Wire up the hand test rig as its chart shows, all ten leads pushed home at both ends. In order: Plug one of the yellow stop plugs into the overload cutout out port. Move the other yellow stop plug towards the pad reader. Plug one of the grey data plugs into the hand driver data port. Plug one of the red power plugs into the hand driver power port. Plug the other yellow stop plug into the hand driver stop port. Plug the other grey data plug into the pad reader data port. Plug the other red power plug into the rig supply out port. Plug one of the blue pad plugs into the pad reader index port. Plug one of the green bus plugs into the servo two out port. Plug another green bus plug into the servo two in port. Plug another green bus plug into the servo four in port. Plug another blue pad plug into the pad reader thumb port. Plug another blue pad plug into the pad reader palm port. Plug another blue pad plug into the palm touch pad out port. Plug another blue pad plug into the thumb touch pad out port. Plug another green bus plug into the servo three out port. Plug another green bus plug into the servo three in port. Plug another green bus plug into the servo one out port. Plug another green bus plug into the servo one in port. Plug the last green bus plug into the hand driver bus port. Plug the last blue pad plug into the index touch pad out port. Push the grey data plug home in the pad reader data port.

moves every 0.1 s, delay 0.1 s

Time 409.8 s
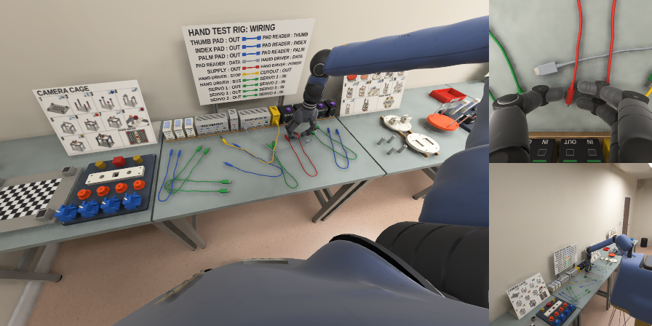C553 R576654414500600500401500486019t500478659i515520660m485520660e652525349 E488552

R500502499
R500501499
R499501499
R499502499
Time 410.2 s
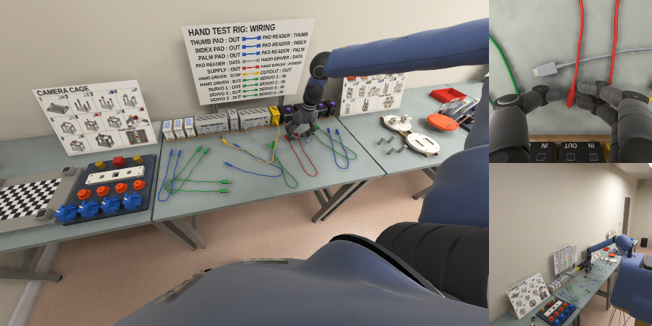C553 R576656414500600500401500486019t500478659i515520660m485520660e652526349 E488552

R499502498e503510500
R499501498e505514499
R500498499e499498501
R500498499
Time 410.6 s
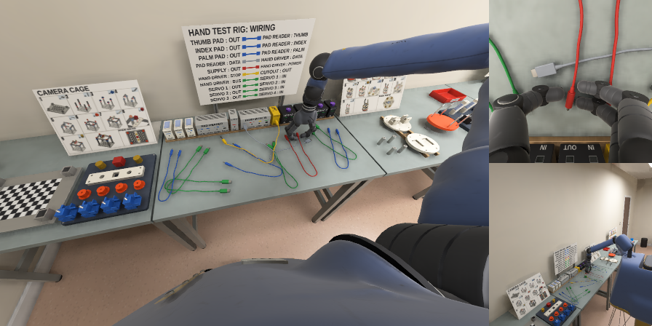C553 R576657414500600500401500486019t500479659i515520660m485520660e652528350 E488552

hold
hold
hold
hold
